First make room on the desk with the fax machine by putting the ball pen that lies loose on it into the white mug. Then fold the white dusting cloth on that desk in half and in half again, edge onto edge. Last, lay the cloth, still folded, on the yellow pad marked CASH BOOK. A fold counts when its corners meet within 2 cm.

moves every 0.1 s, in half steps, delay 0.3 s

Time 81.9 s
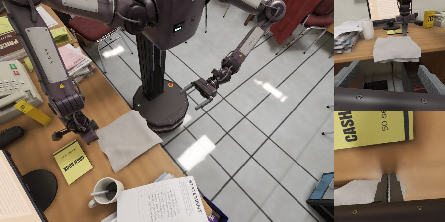C562 R427678308500600500438500579004e418547354 L533657351420517443446517582110e626599440

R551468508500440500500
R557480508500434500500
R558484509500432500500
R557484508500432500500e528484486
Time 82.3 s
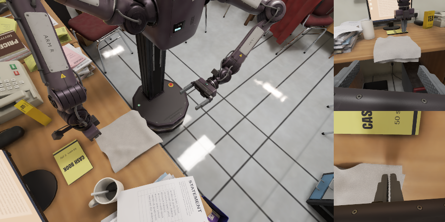C562 R433668309500600500420500560004e421540357 L533657351420517443446517582110e626599440

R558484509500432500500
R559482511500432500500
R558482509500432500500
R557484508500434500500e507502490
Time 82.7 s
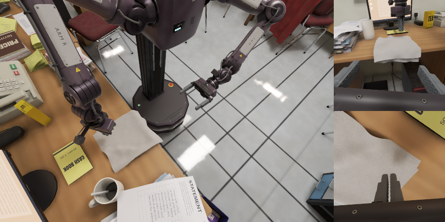C562 R446665310500600500401500512004e427536355 L533657351420517443446517582110e626599440

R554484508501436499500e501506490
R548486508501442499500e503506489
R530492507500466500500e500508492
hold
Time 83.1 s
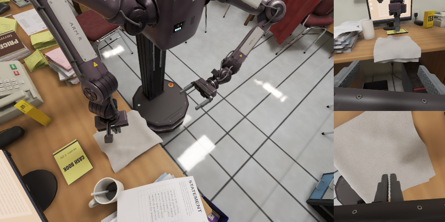C562 R459662312499600500408499461004e430535353 L533657351420517443446517582110e626599440

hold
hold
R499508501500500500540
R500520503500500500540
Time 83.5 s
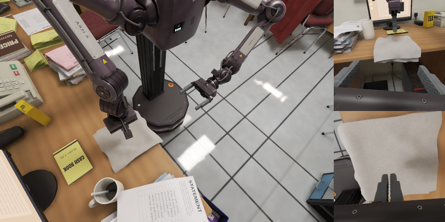C562 R464660312500600500418500443004e430536352 L533657351420517443446517582110e626599440

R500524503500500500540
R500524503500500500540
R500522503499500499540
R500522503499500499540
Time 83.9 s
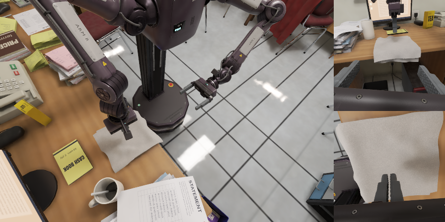C562 R464664312500600500418500443015e430538350 L533657351420517443446517582110e626599440

R499522501500500500540
R499524501500500500540
R500524503499500501540
R500522503499500501540
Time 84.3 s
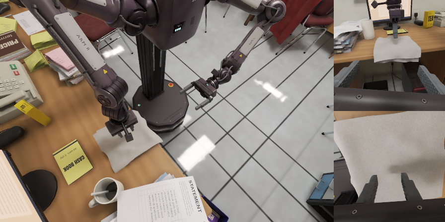C562 R464669312500600500418500443045e429542346 L533657351420517443446517582110e626599440

R500520503500500500529
R500518503
R500518503
R500518503
